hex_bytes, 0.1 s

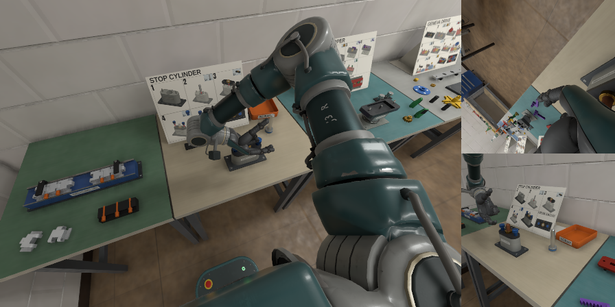R 120 431 369, 93 -24 27, 28 95 -14, 96, tips 15 -12 123, 24 105 124, 6 106 125, -10 40 66, -21 39 60. Base. Head -20 55. Camera 670, 0 82 57, 100 0 0

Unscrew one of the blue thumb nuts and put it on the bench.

8258197CF7AF91794F000800800800800800800800800800800800800800800800800800800800800
